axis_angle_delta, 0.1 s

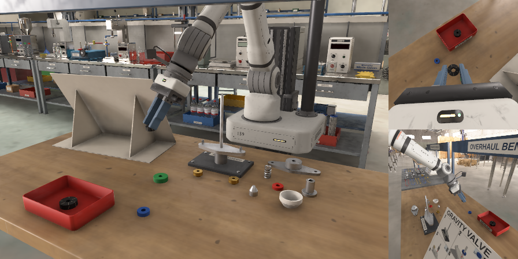R 687 -67 191, 48 -28 -83, -48 -87 1, 29. Base. Camera 1275 421 420, -81 -50 -31, -52 85 -1

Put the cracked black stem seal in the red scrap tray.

position: 3.6 -1.9 -2.2; rotation: 0.05 0.10 0.99 4.6; gripper: 2.6
base: 0.0 0.0 0.0
